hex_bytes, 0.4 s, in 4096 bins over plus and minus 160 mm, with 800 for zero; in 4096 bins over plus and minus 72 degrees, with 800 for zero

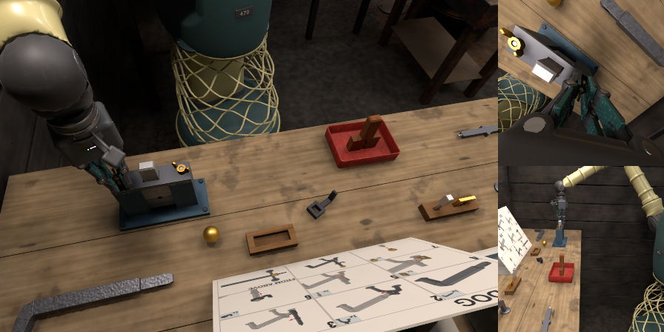R -234 483 291, 1 100 0, -85 1 -53, 12. Base. Camera 629, 1 84 54, 100 -1 0

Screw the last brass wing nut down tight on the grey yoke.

7FF7F680E7F5806DB3FFF800800800
